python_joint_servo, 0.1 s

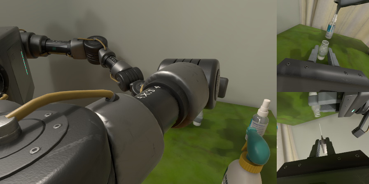R joints 110 68 -107 106 -20 6 96, 646 -320 755, 71 60 -36, -64 76 0, 20. L joints 89 -20 -112 61 -6 -35 -67, 652 -312 635, 72 -65 -24, -67 -74 0, 30. Torso joints 321. Camera 263 -685 964, 37 82 -44, 91 -41 1
right.servo_j([1.922, 1.183, -1.870, 1.845, -0.355, 0.101, 1.675])
right.gripper.move(0.020)
left.servo_j([1.557, -0.352, -1.956, 1.056, -0.099, -0.619, -1.164])
left.gripper.move(0.030)
torso.move(0.321)

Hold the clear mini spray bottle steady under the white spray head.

right.gripper.move(0.016)
left.servo_j([1.557, -0.350, -1.957, 1.063, -0.098, -0.625, -1.163])
left.gripper.move(0.025)
